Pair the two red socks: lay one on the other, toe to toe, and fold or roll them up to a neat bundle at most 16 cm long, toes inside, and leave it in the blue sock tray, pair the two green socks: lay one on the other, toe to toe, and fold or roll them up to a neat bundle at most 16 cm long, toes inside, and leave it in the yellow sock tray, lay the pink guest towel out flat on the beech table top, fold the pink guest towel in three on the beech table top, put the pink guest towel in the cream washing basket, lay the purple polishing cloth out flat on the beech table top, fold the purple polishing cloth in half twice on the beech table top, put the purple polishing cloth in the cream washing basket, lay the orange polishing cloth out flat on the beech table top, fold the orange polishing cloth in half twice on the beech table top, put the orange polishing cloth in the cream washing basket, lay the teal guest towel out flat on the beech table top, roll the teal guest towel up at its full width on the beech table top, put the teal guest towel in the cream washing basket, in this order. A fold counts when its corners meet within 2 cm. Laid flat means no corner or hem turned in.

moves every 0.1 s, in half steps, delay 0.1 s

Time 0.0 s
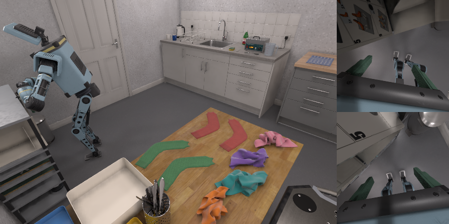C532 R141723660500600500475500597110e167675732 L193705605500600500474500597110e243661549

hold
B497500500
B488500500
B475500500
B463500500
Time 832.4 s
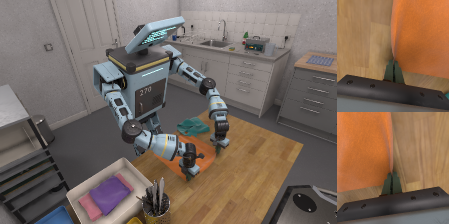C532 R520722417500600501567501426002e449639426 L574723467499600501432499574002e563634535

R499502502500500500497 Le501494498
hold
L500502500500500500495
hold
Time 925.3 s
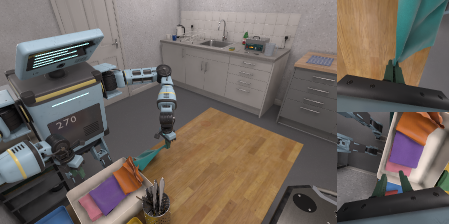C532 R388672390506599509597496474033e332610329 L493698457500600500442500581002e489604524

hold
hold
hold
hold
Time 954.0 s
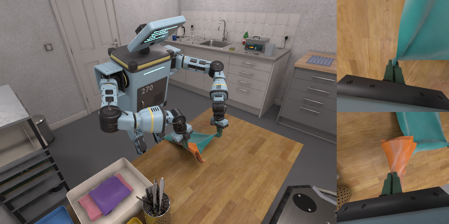C532 R519677435522597508574478563002e432611415 L582705488513598488443517580002e582614562

R510502487 L511502488498500496500
hold
R500500500 L500500500498500499500
hold
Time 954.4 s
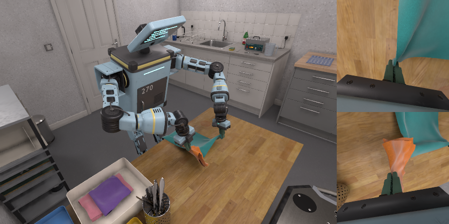C532 R521678431523597507574478563002e434611415 L585706485515598486444520580002e581615561

hold
hold
hold
hold
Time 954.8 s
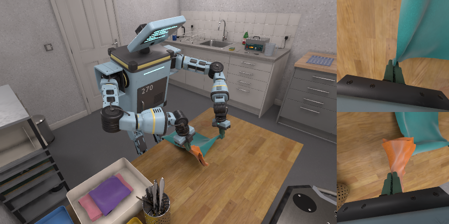C532 R521678432523597507574478563002e434611415 L585706485515598485444521580002e581615561

hold
hold
hold
hold
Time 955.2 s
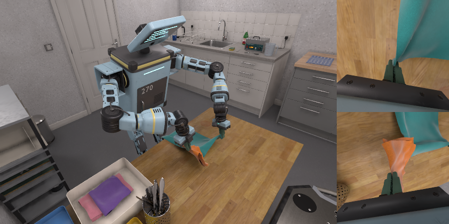C532 R521678432523597507574478563002e434611415 L585706485515598485444521580002e581615561

hold
hold
hold
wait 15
R508502491501500498500 L508500493
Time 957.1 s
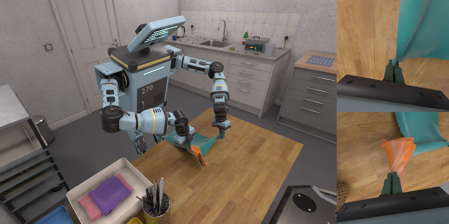C532 R521678432523597507574478563002e434611415 L585706485515598485444521580002e581615561

R515504481 L520502486
R522506474 L527504477498500499500e494502478
R528508468499500497500 L529506473
R530510464 L533506471
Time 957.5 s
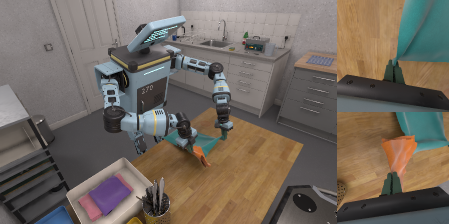C532 R525679427524597507574477563002e436612416 L589706481515598485444521580002e581616558

R532510461e527502509 L537506468499500497500
R533510459501500498500 L538506466498500496500
R533510459 L538506466
R531508462499500497500 L536504470
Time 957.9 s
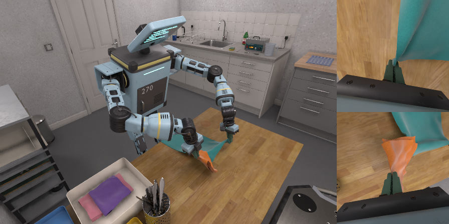C532 R531681420525597508574476563002e442613417 L596708475516597484444522580002e578619552

R529506466 L532504472498500499500
R524506470499500497500 L528502475
R518504476 L521502480
R511502485 L511500488
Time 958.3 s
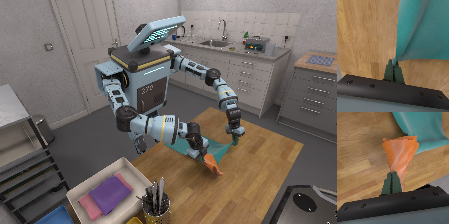C532 R537683413526596508573475563002e448616420 L603708469517597484444523580002e573622545

L505500496499500497500
hold
L500500500498500499500
hold
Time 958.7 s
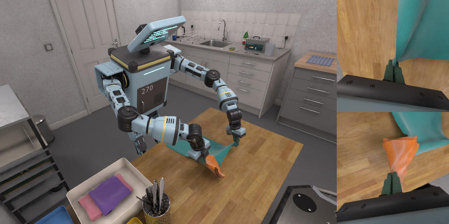C532 R538683411527596507573475563002e450616421 L604709468518597483444524580002e572623544

hold
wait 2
R499508495502500497500 L500502500
R498516487501500494500 L503506499
R497526482501500494500 L501510498
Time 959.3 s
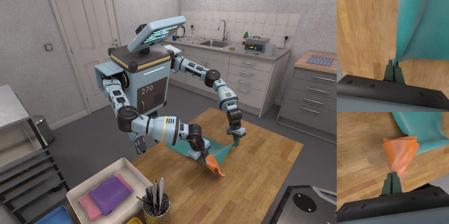C532 R538683411527596508573474563002e449616421 L604709468518597483444524579002e572623544

R497528482500500493500 L501512498
R495532481501500491500 L502514501
R495536481502500492500 L503516502
R496540479502500492500 L503516499
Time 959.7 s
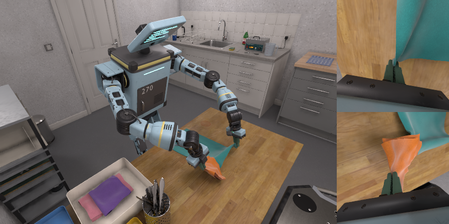C532 R538689407533594508571470563002e447621421 L605711468517597483444524579002e571625543

R498544480501500494500e502522508 L502516497
R499548481500500493500 L504516498
R502548485500500493500 L503516499
R501548487502500492500 L503516499
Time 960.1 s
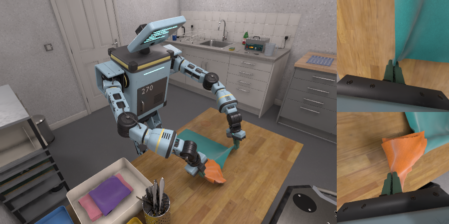C532 R537699402537592510570465563002e447626423 L605715467517597483444524579002e569628541

R501548487502502492500 L503516499
R499548490500502493500 L501516498
R498546492500500493500 L501514498
R500540493502500492500 L503512499
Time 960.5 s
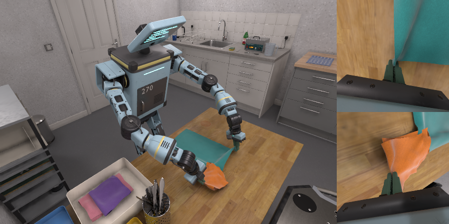C532 R537709400542590511568461562002e449633427 L606718467517597483444524579002e567630539

R500536496501500494500 L503514499
R502528497500500493500e509526521 L501512498
R499524497500500493500e501532522 L501508498
R497516498
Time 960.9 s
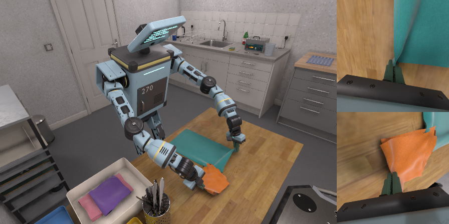C532 R537717399547587512565457562002e452639431 L606721467517597483444524579002e564633538

hold
hold
L500504500
hold
hold
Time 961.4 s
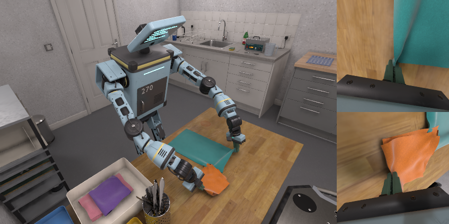C532 R537719399549586512565455562003e452642433 L606721467518597483444524579002e563633537

hold
R499506497503510499490 L502502501496498502490
R499508497504518498515 L502502501493494505514
R497508498503514499508 L504502498490494501509
R497508498502504501514 L506500494490498497517
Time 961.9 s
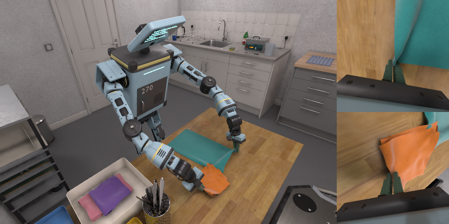C532 R536720399551586510569453556010e450643432 L606721467516597480442526577011e564633538

R502496497 L508496491490500494500
R499494497500500500512 L508496491491500492511e511490509
R492490493 L507496488489500491500
R491480492 L508496486489500491500
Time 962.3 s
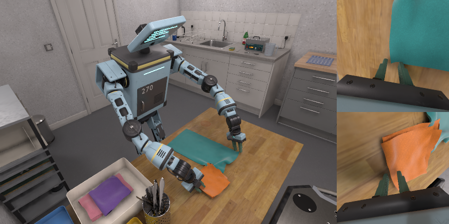C532 R536719398551586510569453555024e449643432 L608720465521594473443534575029e567632541

R490466494497504505500 L512496484489500491500
R488460497497508512500 L513496482489500491500
R486454504498510515500 L512498484491502492500
R483452509499512518500 L512498484491500495505
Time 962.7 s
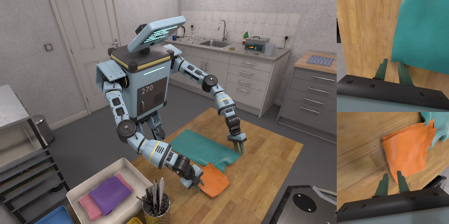C532 R534712397546589506574458553024e444640427 L610719462527590466445544571029e568632542

R483450513493516519500 L512498484491500495500
R481450517491518520500 L513498485492500493500
R480456523493524519500 L513500485
R479460525498530520500 L511498488
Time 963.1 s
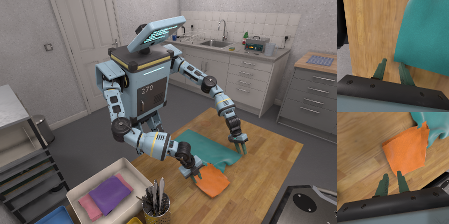C532 R530701400534594497585471545024e439632422 L613719458530587461447550569034e566633541

R482468524500532516500 L508486493
R485474522501532514500 L504468498500500500503
R488484521502532513500 L496440502502500501500
R492488518500528507500 L490428506504500505494e541440526
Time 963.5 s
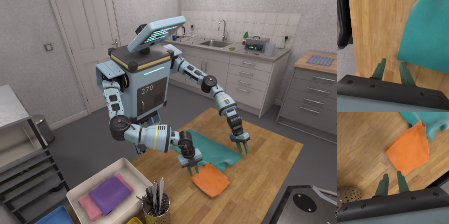C532 R526695405522597491595481526024e439628420 L614715457530587461447550569037e566632540

R494494510500516504500 L493450505
R496498502 L496484502
L497502501502500501500
hold
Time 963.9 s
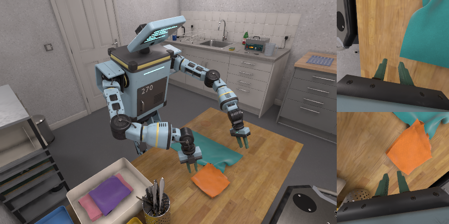C532 R525693407517598488598484513024e440627420 L612706458529588462446547570031e572624544

hold
hold
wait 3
B501500500
B509500500
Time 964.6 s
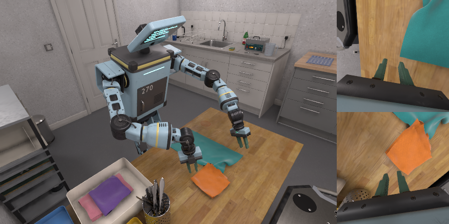C532 R525693407517598488598484513024e440627420 L613705458529588463446547570031e572623544

B522500499
B532500498
B531500499
B518500500
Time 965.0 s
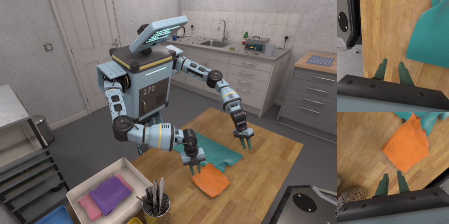C532 R530693402517598488598484513024e445627415 L618705452529588462447547570031e578623538

hold
hold
hold
hold
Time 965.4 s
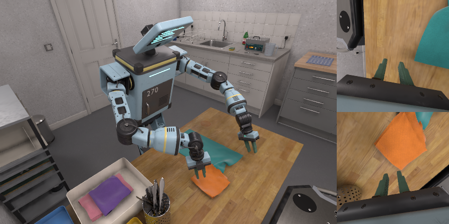C532 R533693399517598488598484513024e449627412 L621705449529588462447547570031e581623534

hold
hold
hold
hold
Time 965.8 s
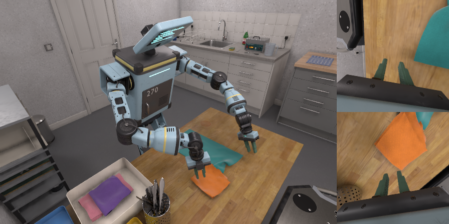C532 R533693398517598488598484513024e448627412 L621706449528588463447547570031e581623535

hold
R500506504502510501503 L487500495501498503497
R497508510504520500495 L471498490501496505490
R496512514504524500500 L459498483501494505496
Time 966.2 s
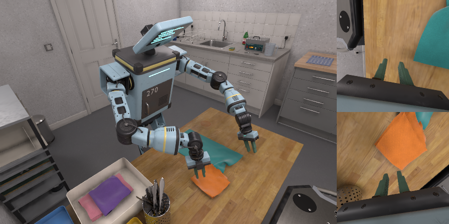C532 R533694399517598488598485510024e449627412 L620705448528589463446546570028e581623535

R496514514504524500491 L453500482501494505500
R497518517504524500500 L449502480500494507500
R496520519504524500497 L447502476500494507496
R496522519504524500500 L439502474501494505500
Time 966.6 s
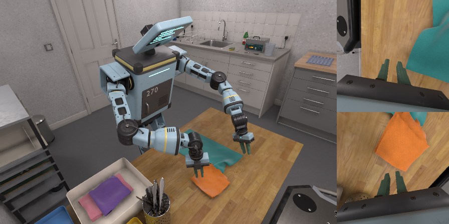C532 R532697402515598489598485492016e449629413 L610705445526590465441543568021e579623532

R494522518504524500497 L434500474501496505496e484494475
R494524518504524500500 L436500475500496507500
R494526518504524500500 L435502476500494507497
R495526516504526500500 L431508479500494507500
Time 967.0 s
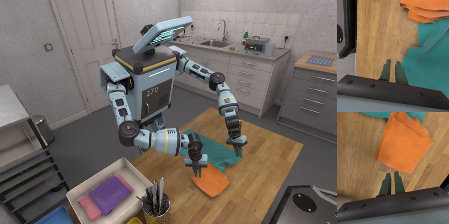C532 R531702406512599490595485474010e449633414 L597705439523591466436540566013e576622527

R495526516504524500497 L434508478501494505500
R496524514504524500505 L437510477501494505500
R497524512504524500500 L442514480501494505496
R497524510504524500500 L450518483500496507500e475508476
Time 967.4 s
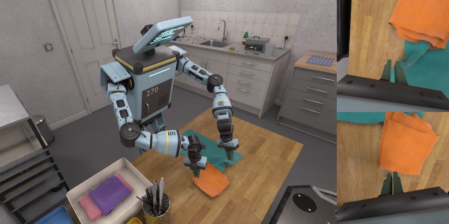C532 R530707409510599491589487456005e450636416 L583707434520593468431537563010e571624522

R498520508504524500495 L455524486500496507495
R499518506504524500500 L469526489500494507500
R499516506504522500500 L481528496501494505500
R500510504503514499500 L494516499
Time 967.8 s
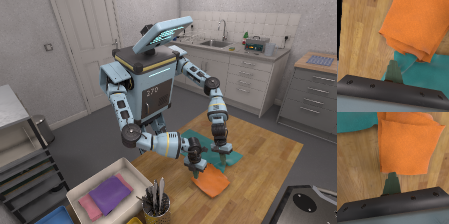C532 R530712411509599493580489441000e451639418 L574712431516594469427533560000e566627518

hold
R500500500
hold
hold
L500500500
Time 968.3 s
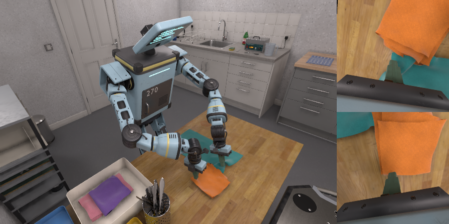C532 R530713411508599493576489436000e451640419 L573714431516594470426532559000e564628517

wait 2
R502514501 L499514502
R501530503 L497530501
R501536503 L497534501
R500528500 L500526500
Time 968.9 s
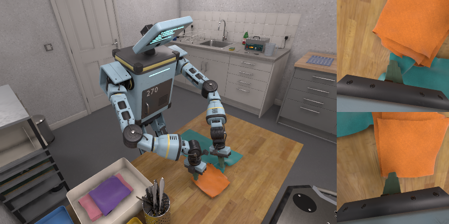C532 R530717412508599493576490436000e451642420 L572718431516594470426532560000e563630517

R500518500 L500516500
R497514501 L498512499
R495508501500504500500 L499506495500504500500
R489504503500510500500 L495504493501506498500
